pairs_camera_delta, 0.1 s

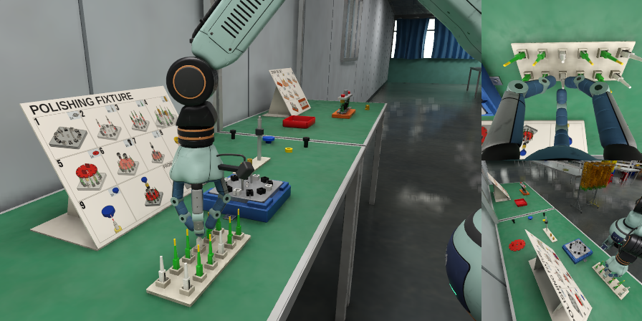R -73 115 626, 1 96 29, -83 17 -54, 16, tips 0 -19 146, 12 7 146, -12 7 146. Base. Camera 347, 0 -96 -29

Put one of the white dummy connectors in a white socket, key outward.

position x=+0 y=+3 z=+0 grip=-11 thumb thumb_x=+0 thumb_y=+6 thumb_z=-3 index index_x=-7 index_y=-4 index_z=-4 middle middle_x=+7 middle_y=-4 middle_z=-4
